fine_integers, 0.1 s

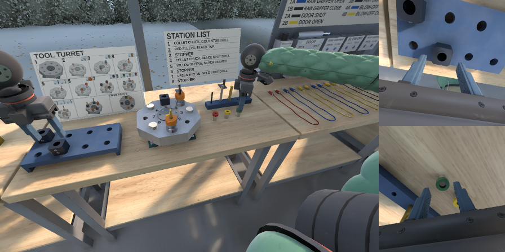R 590 -501 66, 0 0 -100, -80 60 0, 44. L 636 218 117, 0 0 -100, -18 -98 0, 58. Base. Camera 137 -36 457, 69 -31 -65, -41 -91 0
58985,-50135,6595,14108,-28054,-75,4417,63610,21791,11671,31281,-2834,-36,5784,0,0,0

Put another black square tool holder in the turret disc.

58916,-50175,6615,14113,-28063,-67,4417,63480,21654,10371,31300,-2590,-50,5784,0,3,2
